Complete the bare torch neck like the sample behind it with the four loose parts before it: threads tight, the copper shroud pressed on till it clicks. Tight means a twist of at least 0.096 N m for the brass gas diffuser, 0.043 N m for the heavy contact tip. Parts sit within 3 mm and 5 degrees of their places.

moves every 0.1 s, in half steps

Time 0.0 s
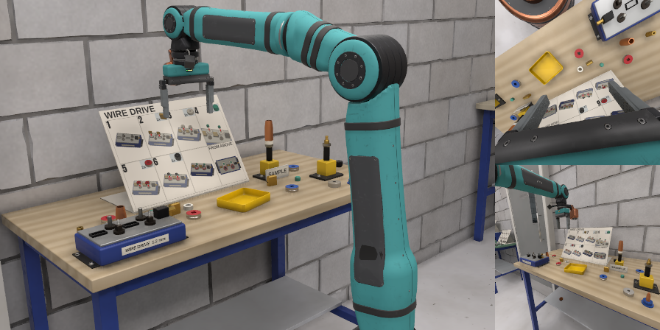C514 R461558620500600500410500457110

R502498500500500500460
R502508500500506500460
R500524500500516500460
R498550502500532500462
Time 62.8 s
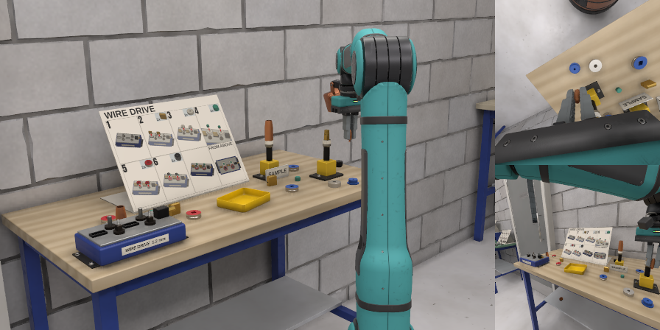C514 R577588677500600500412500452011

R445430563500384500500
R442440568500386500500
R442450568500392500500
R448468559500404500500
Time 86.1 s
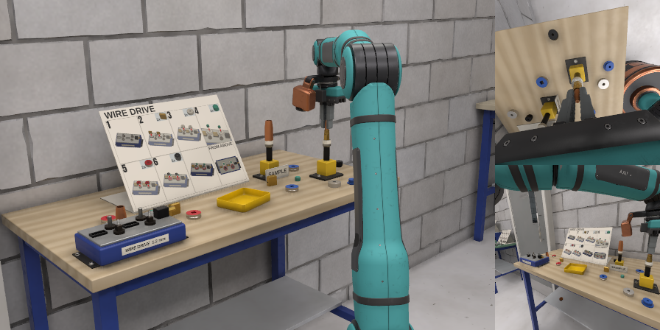C514 R563584694500600500569500428010

R500498498500550500500
R500498498500590500500
R500498498500618500500
R500498498500640500500
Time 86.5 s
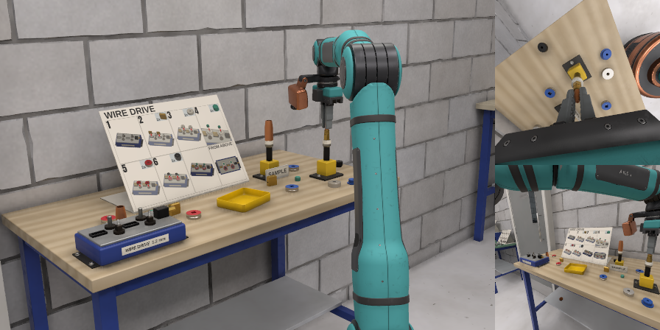C514 R563584694500600500529500404010

R500498498500648500500
R498498498500652500500
R498498498500652500500
R498498498500654500500
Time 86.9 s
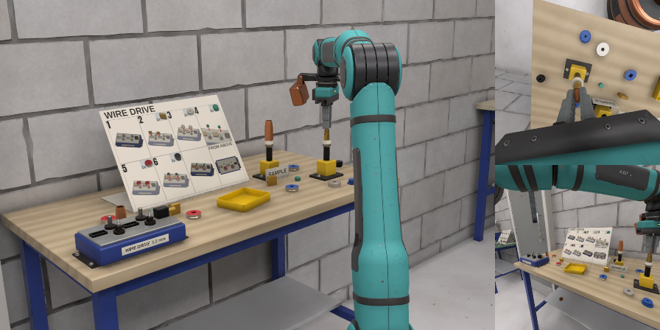C514 R563584694500600500450500414010

R500498498500654500500
R500498498500654500500
R500498498500652500500
R500498498500652500500
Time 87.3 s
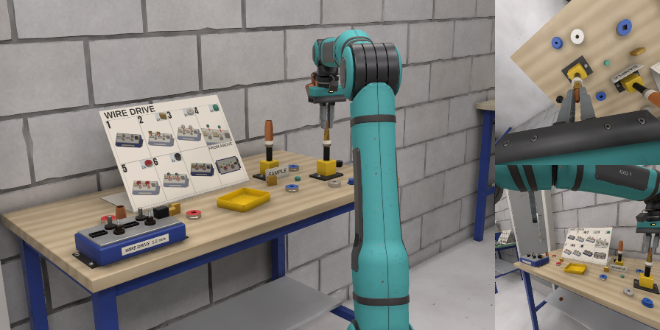C514 R563584694500600500402500479010

R500498498500652500500
R500498498500654500500
R500498498500654500500
R500498498500654500500
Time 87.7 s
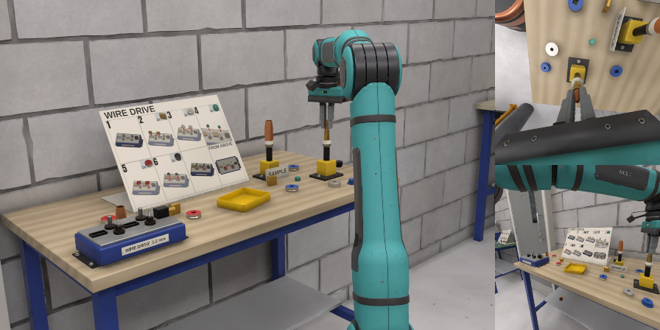C514 R563584694500600500419500558010

R500498498500652500500
R500498498500652500500
R500498498500652500500
R500498498500654500500
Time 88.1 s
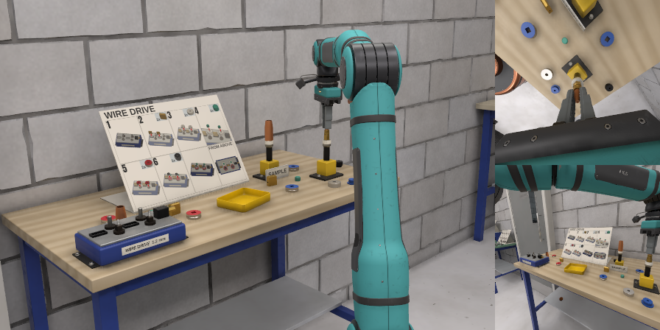C514 R563584694500600500488500599010

R500498498500654500500
R500498498500654500500
R500498498500648498500
R500498498500618498500
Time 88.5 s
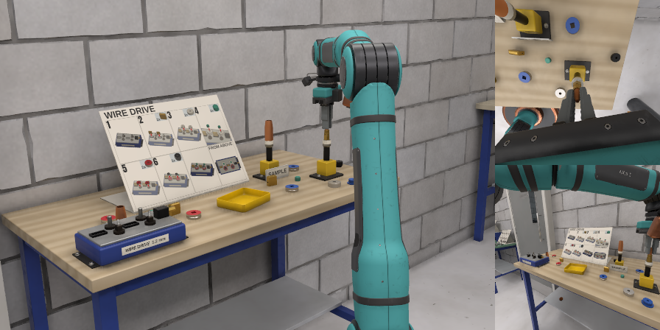C514 R563584694500600500564500577011

R500498498500584500500
R500498498500546500500
hold
hold
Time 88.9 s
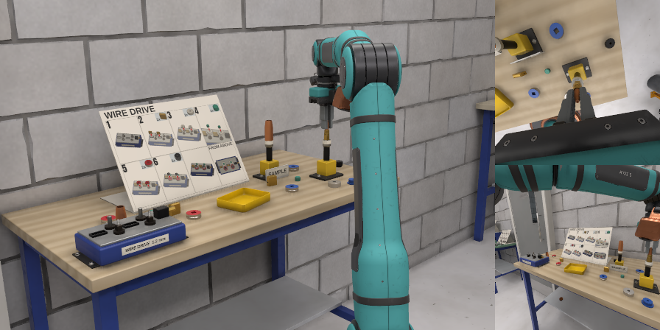C514 R563584694500600499583500556011

hold
hold
R500498498502500500510
hold
hold
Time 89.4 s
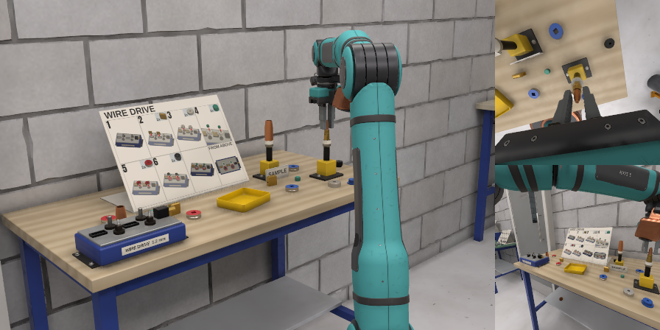C514 R563585694500600500583500556021

hold
hold
hold
R500478498500492500525
R498458498500482500500
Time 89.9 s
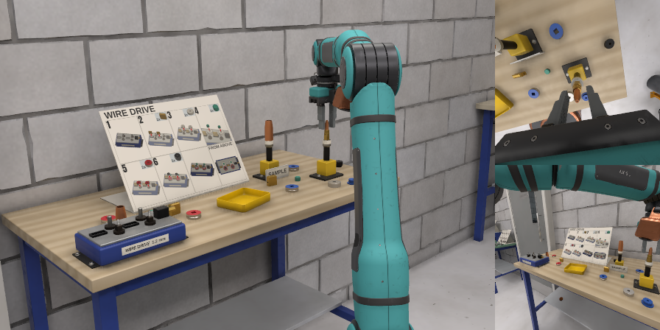C514 R563583694500600500582500557044

R495436495500470500500
R488428490500462500500
R468442475500456500500
R445466456500450500500
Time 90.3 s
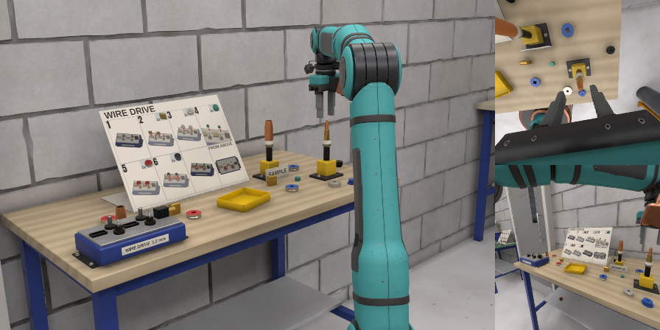C514 R560574693500600500569500573046

R417492436500442500500
R399506421500436500500
R387514410500430500500
R380518407500426500500
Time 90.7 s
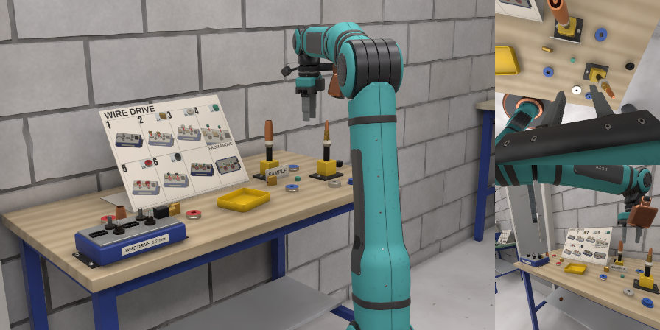C514 R545575681501600500540500592046

R378518408500424500500
R378518406500424500500
R380518407500424500500
R380518405500426502500
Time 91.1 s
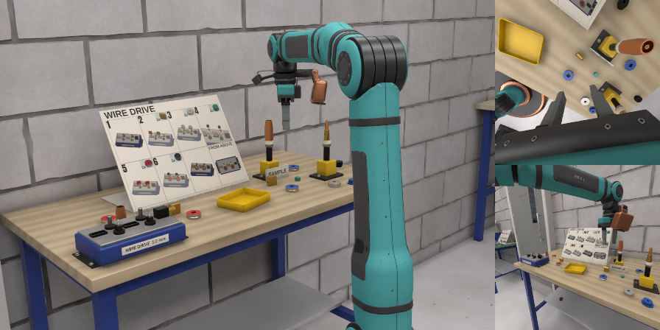C514 R526578667501600501499499600046

R380518407500426502500
R380518407498426502500
R380520407500424502500
R380520407500424500500
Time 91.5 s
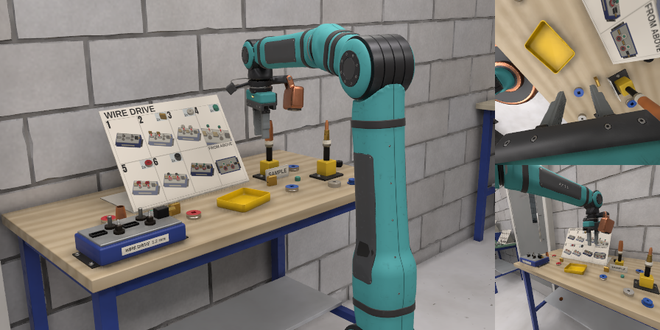C514 R507582653501600501460500591046

R380520405500424500500
R380518405498424500500
R380518407498424502500
R378518408498426502500
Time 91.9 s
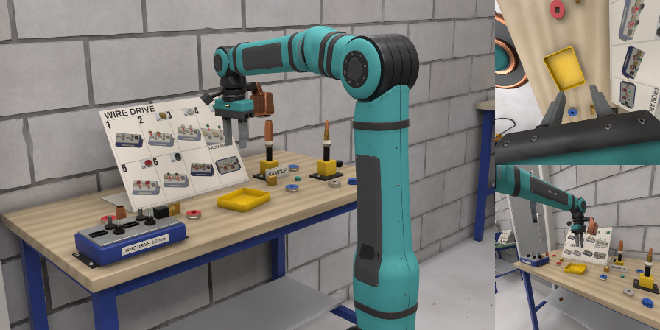C514 R488585638501600501426500567046

R378520408498426502500
R378518408500426502500
R380520407500424502500
R380520407500424502500
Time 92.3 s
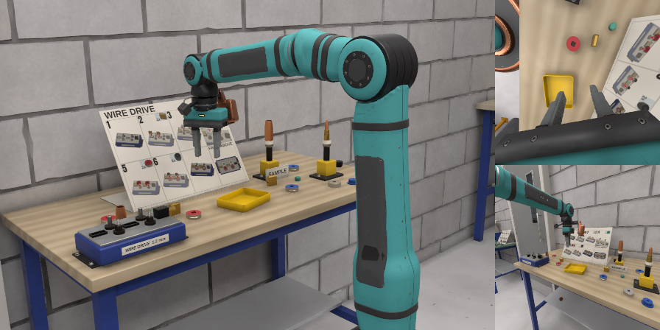C514 R469588624501600501405500532046

R380520407498424502500
R381518409498426502500
R381518409498426502500
R381518409498426502500
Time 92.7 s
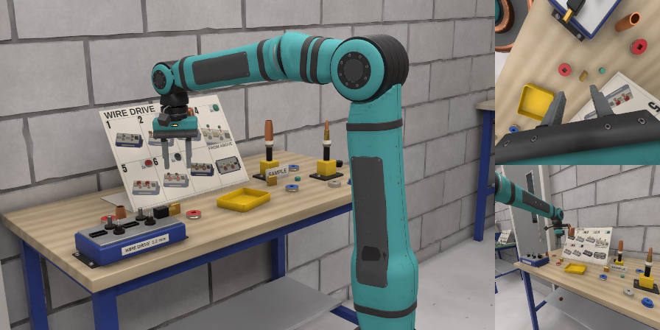C514 R451592610500600501400500492046

R380518407498424500500
R380520407498424500500
R381520409498426502500
R386520415498430502500
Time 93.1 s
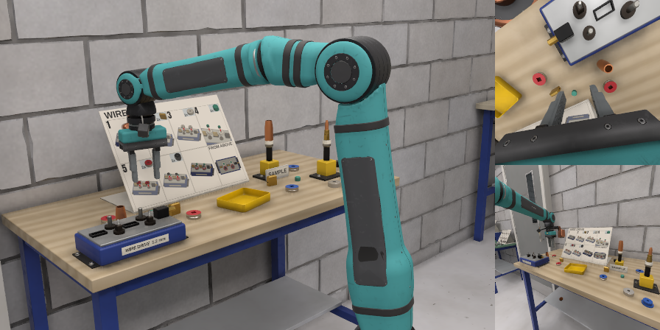C514 R432595596500600500412500453046

R401524424498440502500
R419530438498452502500
R447536460498468502500
R472538478
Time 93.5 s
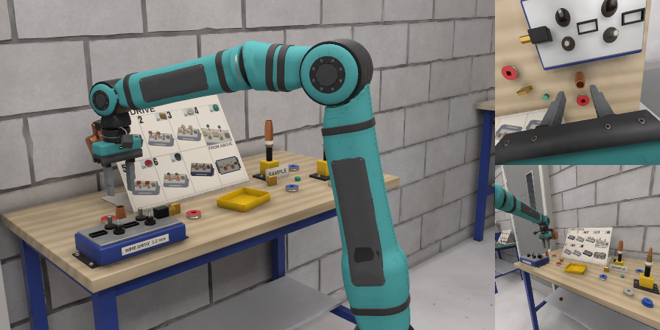C514 R419600586500600500427500432046

R489532492
R499522496
R500512498
hold
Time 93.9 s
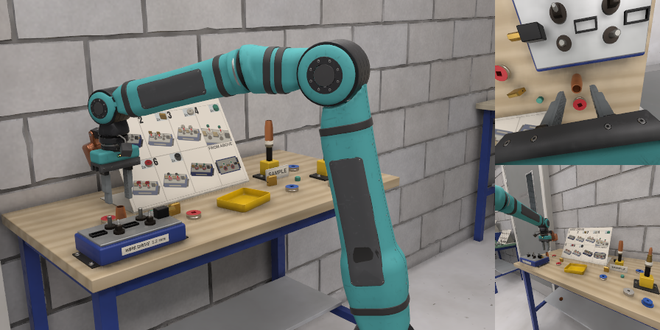C514 R419604586500600500428499431046

R502500500
hold
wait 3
R504496501
R506496501
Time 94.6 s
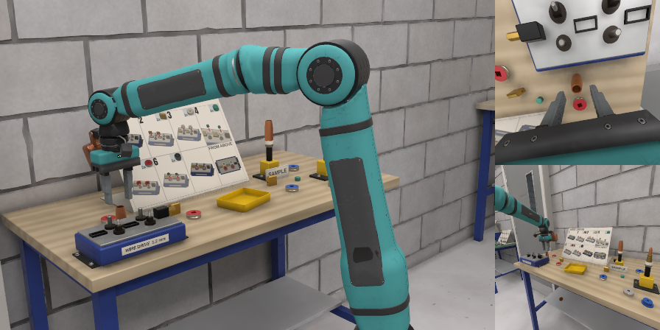C514 R419604586499600500428499431046

hold
hold
hold
R502514500
R502532500
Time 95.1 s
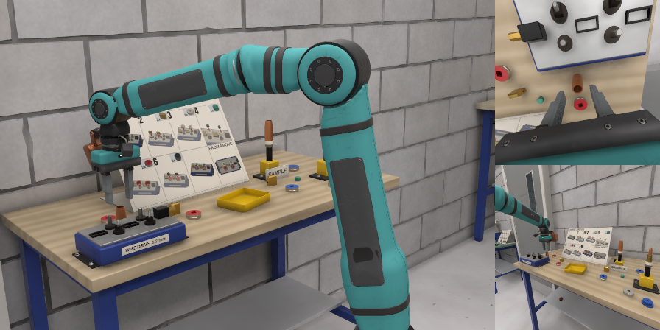C514 R419604586499600500428499431046

R502552500
R502562500
R502566498
R502560498
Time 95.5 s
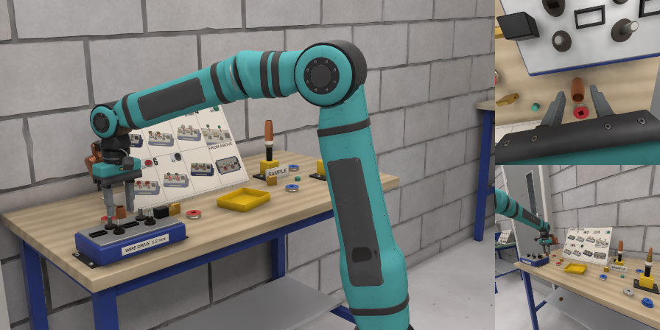C514 R419614586500600499428499431046

R502548498
R502532500
R504518499
hold
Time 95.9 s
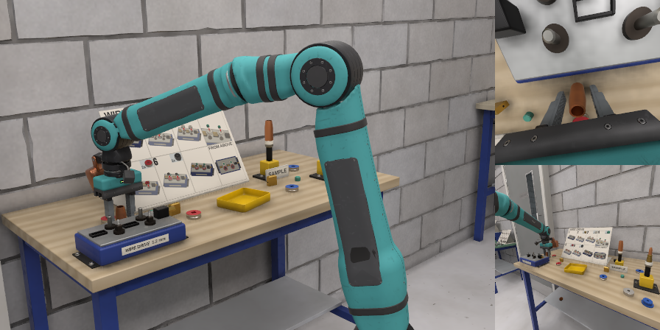C514 R419621586500600499428499431046

hold
hold
R502496500502500500460
R502496500502500500460
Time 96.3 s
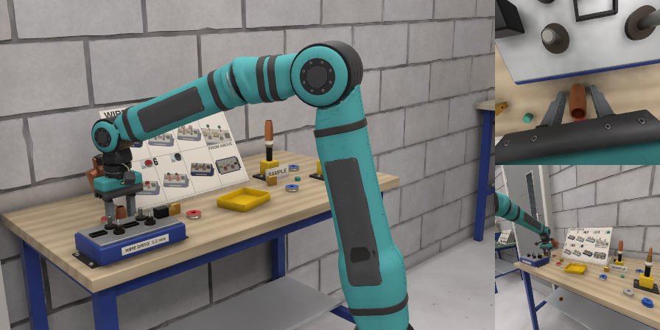C514 R419621586500600500428499431037

R502496500500500500463
hold
hold
hold
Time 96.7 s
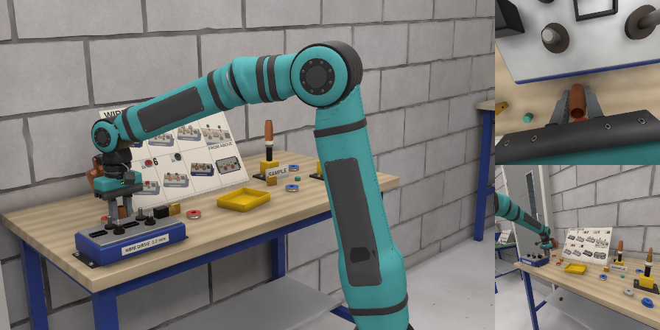C514 R419621586500600500428499431026

R502478498
R502458500
R511424504
R525402514
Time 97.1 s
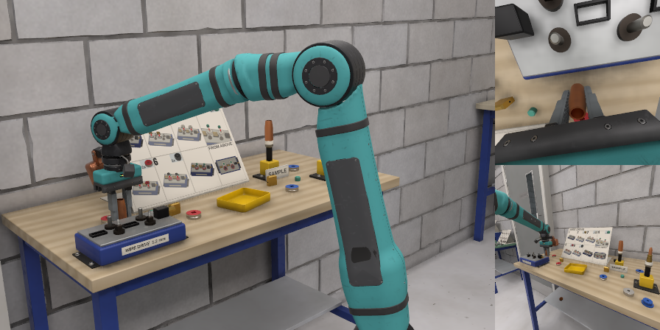C514 R419615586500600500428499431026

R550396535
R575406555
R598426572
R612444582
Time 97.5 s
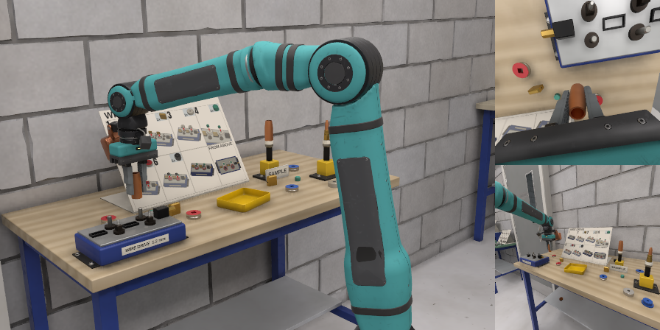C514 R430601595499600499428499431026

R618458585
R621464587
R621466588
R621466590
